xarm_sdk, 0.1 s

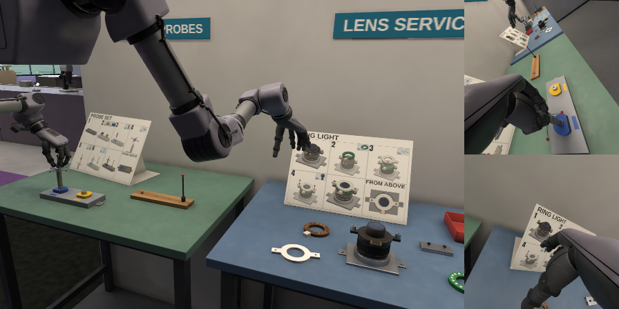R 584 -428 1120, 7 3 -100, 91 -41 5, 96, tips 15 -12 123, 26 105 124, 5 106 125, -16 106 122, -40 102 103. L 389 411 1014, -1 1 -100, -32 95 1, 8, tips 16 -35 124, 21 -54 124, 5 -62 125, -12 -43 56, -28 -39 51. Base. Camera -449 -623 1399, 90 34 -28, 36 -93 2
right.set_servo_cartesian([584.4, -427.7, 1119.8, 177.1, -3.1, 65.7])
right.set_gripper_position(850)
right.move_thumb(15.0, -12.0, 123.1)
right.move_index(25.9, 105.4, 124.4)
right.move_middle(5.0, 106.3, 125.3)
right.move_ring(-16.1, 106.2, 121.7)
right.move_little(-39.7, 102.0, 103.2)
left.set_servo_cartesian([388.9, 410.7, 1014.2, 179.4, -0.5, -161.2])
left.set_gripper_position(74)
left.move_thumb(15.8, -34.8, 123.8)
left.move_index(21.1, -54.3, 124.2)
left.move_middle(5.0, -62.1, 125.4)
left.move_ring(-11.8, -43.2, 55.6)
left.move_little(-27.5, -39.1, 51.4)
base.move(0.0, 0.0, 0.0)

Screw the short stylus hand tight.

right.set_servo_cartesian([584.5, -427.7, 1120.0, 177.1, -3.0, 65.7])
left.set_servo_cartesian([389.3, 409.3, 1014.2, 179.5, -0.1, -134.9])
left.set_gripper_position(139)
left.move_thumb(15.8, -30.4, 123.8)
left.move_index(21.6, -60.4, 124.7)
left.move_middle(5.0, -66.6, 125.4)
left.move_ring(-11.7, -42.7, 57.1)
left.move_little(-27.6, -38.6, 52.3)
base.move(0.0, -0.2, 0.0)
